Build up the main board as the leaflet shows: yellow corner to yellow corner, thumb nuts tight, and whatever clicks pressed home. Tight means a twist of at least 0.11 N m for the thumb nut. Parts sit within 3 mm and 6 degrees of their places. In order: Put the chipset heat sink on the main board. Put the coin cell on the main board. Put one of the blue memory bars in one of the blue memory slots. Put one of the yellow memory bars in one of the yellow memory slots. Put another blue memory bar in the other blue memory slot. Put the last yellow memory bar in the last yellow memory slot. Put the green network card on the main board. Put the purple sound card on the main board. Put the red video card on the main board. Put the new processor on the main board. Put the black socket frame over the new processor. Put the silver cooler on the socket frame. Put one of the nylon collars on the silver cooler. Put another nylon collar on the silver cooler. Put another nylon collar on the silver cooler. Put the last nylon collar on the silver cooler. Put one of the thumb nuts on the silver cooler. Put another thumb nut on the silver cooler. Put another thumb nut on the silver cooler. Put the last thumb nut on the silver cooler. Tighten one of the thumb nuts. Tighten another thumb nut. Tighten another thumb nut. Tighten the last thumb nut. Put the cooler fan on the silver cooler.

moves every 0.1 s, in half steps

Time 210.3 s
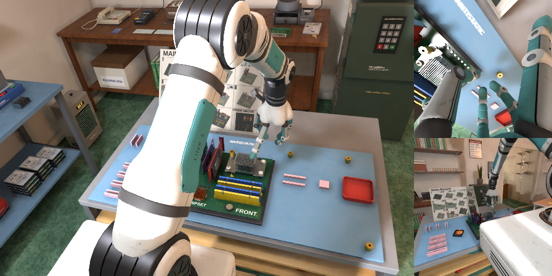C541 R540670442499600507590504456026t500479647i611464631m512517647r488517646l389464631e500548365

R544510500498568501500
R543514501498568501500
R538522502497568502500
R536528501497566502500
R531534505498562501500
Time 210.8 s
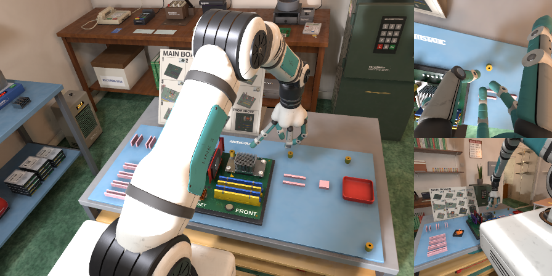C541 R551675443501600504545503411026t500479647i611464631m512517647r488517646l389464631e506555368

R522538504501552502500
R513540501501542502500
R507534500500528500500
R502524499500516500500
R500512497
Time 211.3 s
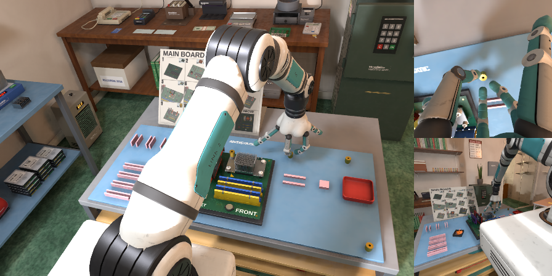C541 R555685444501600503512503401026t500479647i611464631m512517647r488517646l389464631e510563372

R500502497502502499500
hold
R499498498500500500500
hold
hold
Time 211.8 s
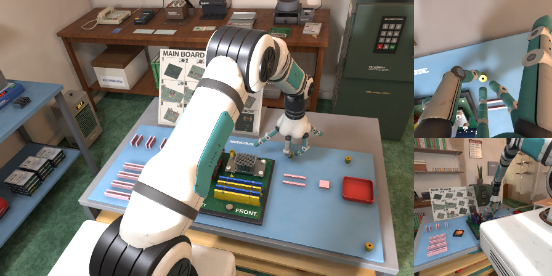C541 R555686443501600504511504401026t500479647i611464631m512517647r488517646l389464631e510563372

R500504497
R500510497
R499514498
R499514498
R500512497
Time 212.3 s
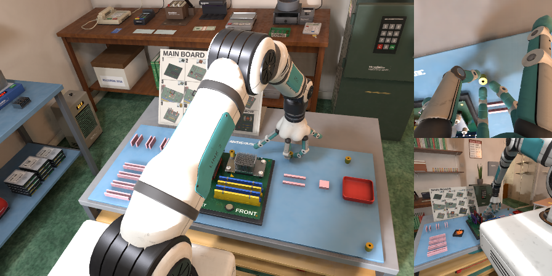C541 R555689443501600503511503401026t500479647i611464631m512517647r488517646l389464631e510565372

R502508499
hold
R499500498
Rt500502500m499499500r501499500l498499498
Rt500505500m497496500r503497500
Rt500505500
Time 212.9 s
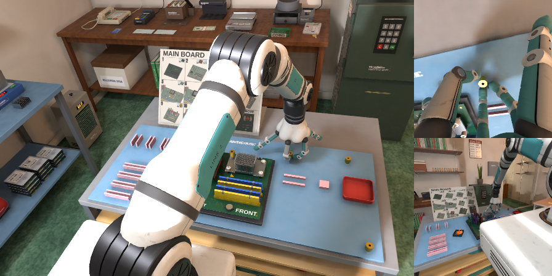C541 R555690444501600504511504401023t500481647i611464631m512516647r488516646l389464631e511566373

Rt500505500m497496500r503496500
Rt500505500m497496500r502496500
Rt500505500m497496500r502496500
Rt500501499m499499499r500499499
Rt500503497i500501500m498497497r502498498l501500500
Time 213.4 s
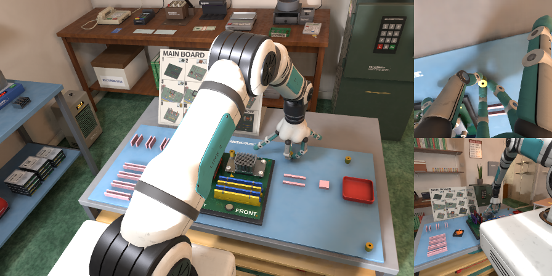C541 R555690444501600504511504401015t500485648i611464631m509513648r491513647l389464631e511565373

Ri498501502l502501502
Rt500505498i497501503m497496498r503497498l503501502
Rm498497499r503497499l501501501
R500496497
R500482497i498500501l504501503
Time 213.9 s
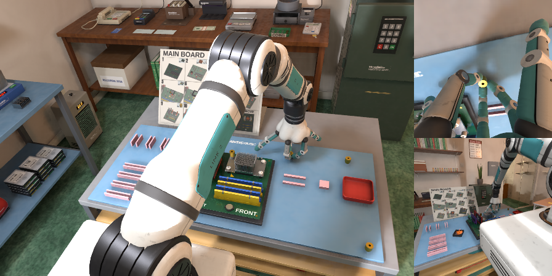C541 R555690443501600504511504401014t500486647i608465633m509513647r491513647l392465634e511565373

R499464496
R491440494
R479424491i497501503m497496498l503501502
R447422482i495502503
R416430472
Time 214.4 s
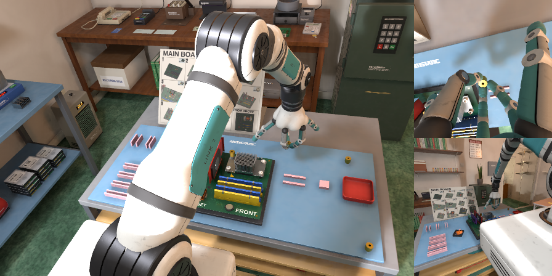C541 R549675441501600504511504401014t500486647i604466636m509513647r491513647l397467637e505553367

R395452465i499501501
R387474461i500500501r503497498
R385490457
R388496458498498501500i499500500
R393500459i503499497
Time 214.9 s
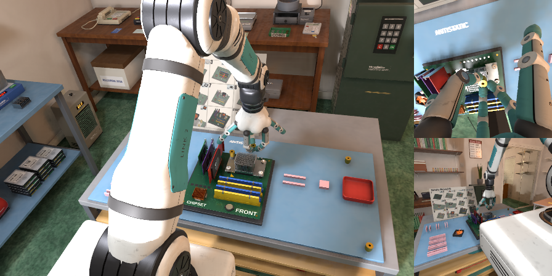C541 R519668431502600504512504401014t500486647i602467638m509512647r491513647l398467638e489537358

R403504465
R424518474
R450532482
R476536490
R494528495
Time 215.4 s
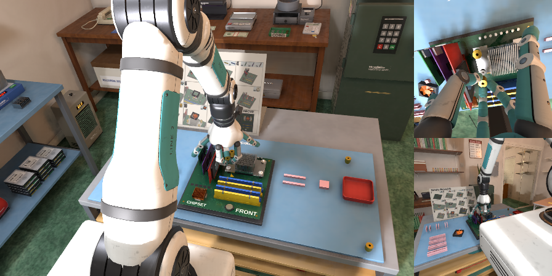C541 R501674425501600503512503401014t500486647i601467639m509512647r491513647l398467638e482535358

R500514497
R502504496
hold
hold
R502500499
R503504500
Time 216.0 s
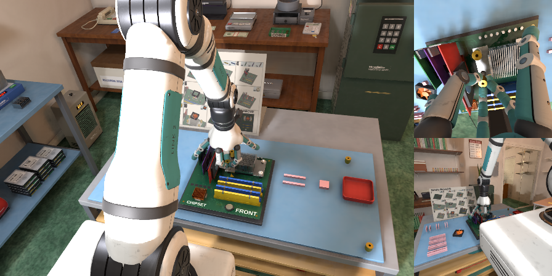C541 R501677425501600503512503401014t500486647i601467639m509512647r491513647l398467638e483536359

R502504499
R502504499
R502504499
R502504499
R502504499
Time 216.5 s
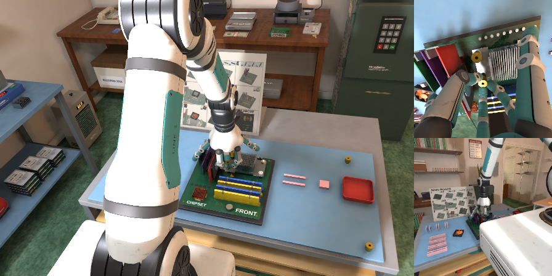C541 R501678426501600503512503401014t500486647i601467639m509512647r491513647l398467638e483537361

R500504497t500503498i504499497m498497498
R500502497t500501500i502500499m499499500r501499500
Rt500499500i500500501m500501500r499500500
Rr499501500
Rt500499500m501501500r499501500
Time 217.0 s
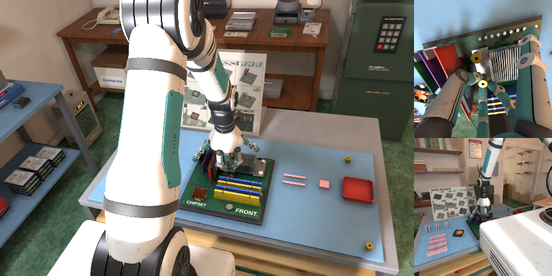C541 R501679426501600503512503401016t500484647i601467640m509513647r490513647l398467638e483538361

Rt500499500m501501500r499502500
Rt500498500m501502500r499502500
hold
Ri506498495m500501500l496499497
Ri506498496r500499500l493498494
Ri510497491m500499500r500499500l492497493
Ri509497493m500499499l493498494
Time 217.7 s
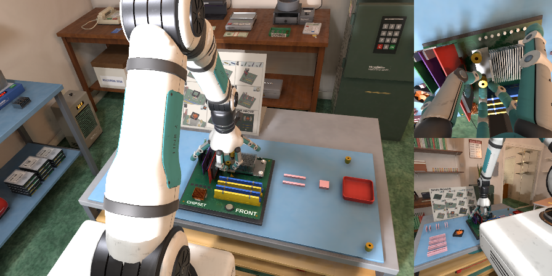C541 R501679426501600503512503401020t500482647i606466635m510515647r489514647l391465632e483538361

Ri507498494
Ri505498495l497499498
Ri503499497
R500496497t500499499m501501500r500501499
R503480498t500497499m502503500r498503499
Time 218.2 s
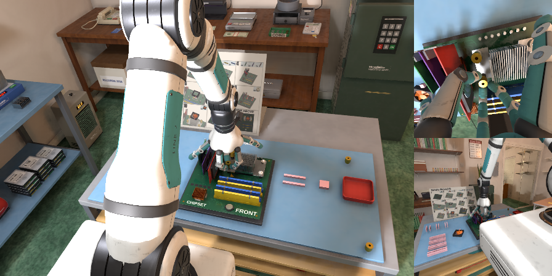C541 R501679426501600503512503401020t500482647i612464629m510514646r490514646l387463629e483538361

R509462499500498500500t500497500r498503500
R531448502500484500500
R558446505500466500500
R584466506500448500500
R598490505500436500500
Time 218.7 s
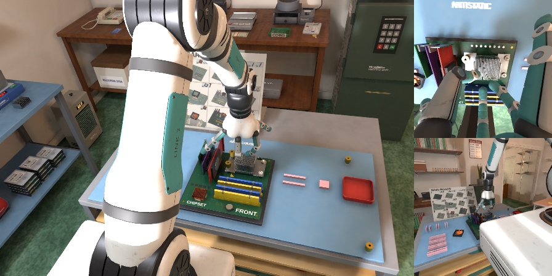C541 R515668427500600503541503409025t500479647i612463629m512517646r488517647l387463629e487535356

R598504505500432500500
R592508507499432498500
R585508505499432498500
R581506503499430498500
R580506504499430498500
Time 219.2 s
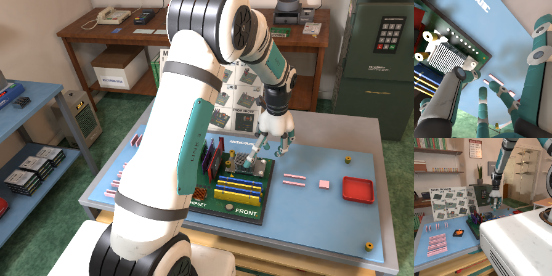C541 R539670429498600502588502453025t500479647i612463629m512517646r488517647l387463629e499542360

R580508504502432499500
R578508502502432499500
R576506502500430497500
R574506503500430497500
R577508504499432498500
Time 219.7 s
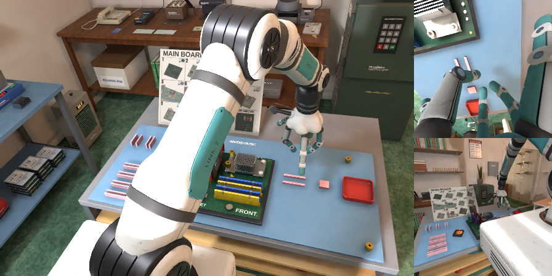C541 R561673430498600501599502517025t500479647i612463629m512517646r488517647l387463629e510551362

R580508504499432498500
R581508506502430499500
R585506505502430499500
R590506504500432497500
R592510505500434497500
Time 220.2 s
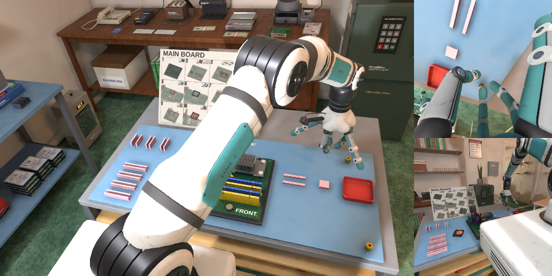C541 R585675432499600500568501573025t500479647i612463629m512517646r488517647l387463629e521565365

R591518506502440499500
R574532506502452499500
R550542504500464497500
R526540501500476497500
R507530500502488499500
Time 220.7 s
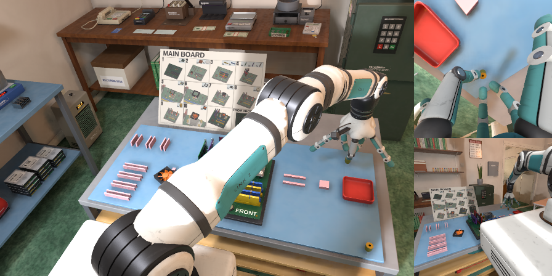C541 R600685433499600500538501593025t500479647i612463629m512517646r488517647l387463629e530587366

R498514501
R497502500
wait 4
R497496500
hold
R496498498
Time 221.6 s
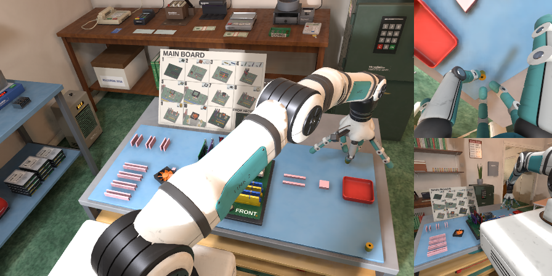C541 R599686433500600500537500593025t500479647i612463629m512517646r488517647l387463629e531588367

R496498498
hold
R499498498
R498504497
R498508494
R498512494
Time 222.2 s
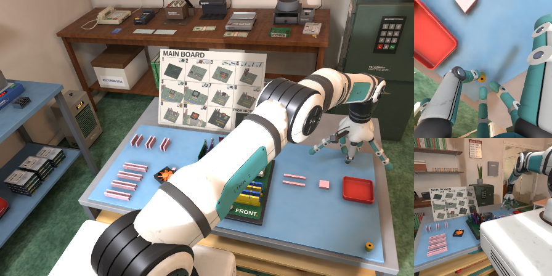C541 R599687433499600500537500593025t500479647i612463629m512517646r488517647l387463629e531588367

R498512497
R499512498
R500508500
R499504498
hold
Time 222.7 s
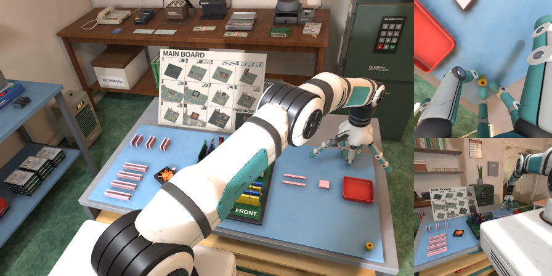C541 R599690433499600500537500593025t500479647i612463629m512517646r488517647l387463629e531590367

Rt500502500m499499500r501498500
Rt500506500m497496500r503496500
hold
Rt500506500m497496500r503496500
Rt500506500m497496500r503495500
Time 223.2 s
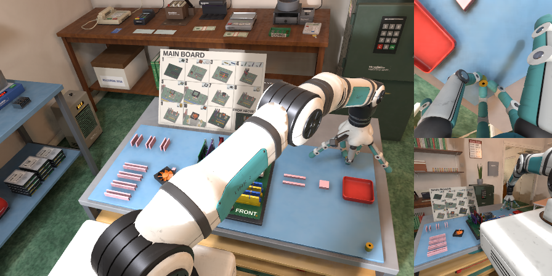C541 R599690433499600500537500593016t500485647i612463629m510514647r490513647l387463629e531590367

Rt500501500m500499500r503495500
Rt500504498m499498499r502498499
Rt500505496i496501503m498497497r502498497l502501502
Ri495502504m498497498l504501503
Ri495502504l505501504
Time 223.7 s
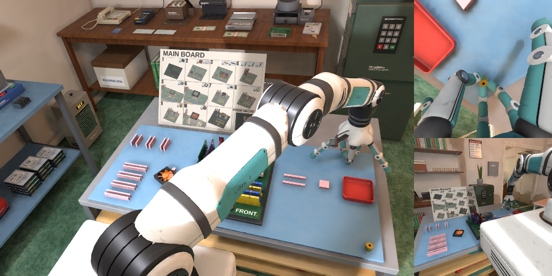C541 R599690433499600500537500593014t500486647i609465632m509513647r491512647l390464632e531590367

Rt500504498i497501503l504501503
Ri497501502l506502505
Ri497501503l506502505
R499494498i496501503
R499482498
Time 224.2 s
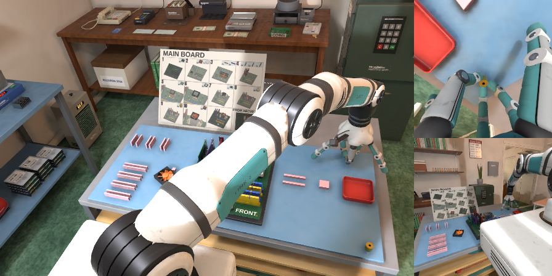C541 R599690433499600500537500593015t500486647i604466636m509513647r491512646l397466638e531590367

R492466499i497501503l501500500
R466452497
R434446498
R406454494500498500500i502499498
R390466491
